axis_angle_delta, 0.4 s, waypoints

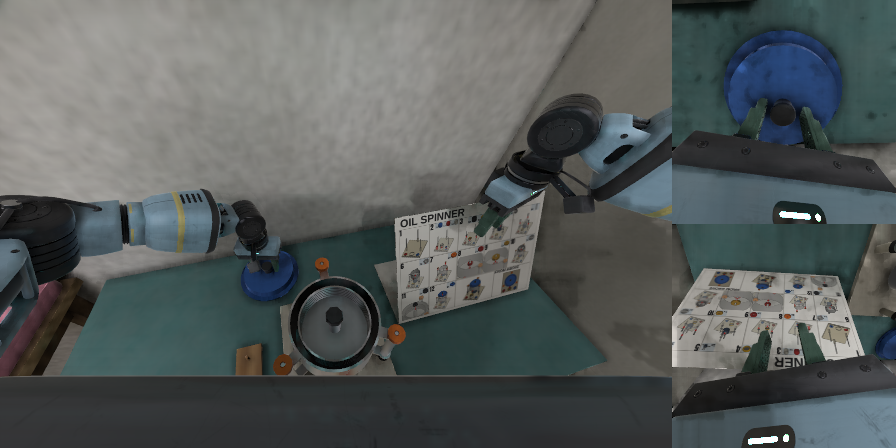R 457 -319 289, 0 0 -100, -50 87 0, 38. L 505 209 48, 0 0 -100, 2 100 0, 46. Base. Camera 144 0 636, 67 0 -74, 0 -100 0

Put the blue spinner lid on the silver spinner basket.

right position: 0.0 0.0 0.0; rotation: -0.56 -0.27 0.78 0.4
left position: 0.0 0.0 0.0; rotation: 0.26 -0.67 -0.69 0.7; gripper: 0.7
base: -0.1 0.0 0.0
